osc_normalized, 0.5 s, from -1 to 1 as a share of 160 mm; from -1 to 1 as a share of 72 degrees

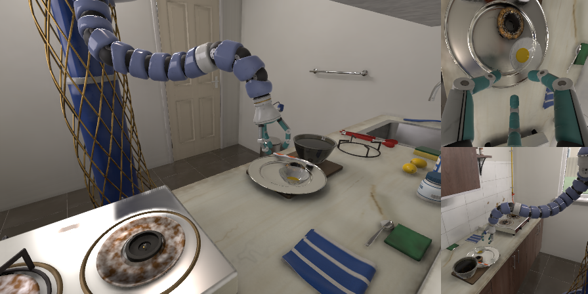R 871 -405 149, 31 -10 -95, 35 -91 21, 53, tips 0 -35 147, 30 17 147, -30 17 147. Camera 804 -1094 433, -16 91 -39, 98 17 -1

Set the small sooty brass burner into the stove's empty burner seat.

[0.289, 0.376, -0.262, 0.025, -0.023, -0.017, 0.25, 0.000, 0.000, 0.000, 0.000, 0.000, 0.000, 0.000, 0.000, 0.000]
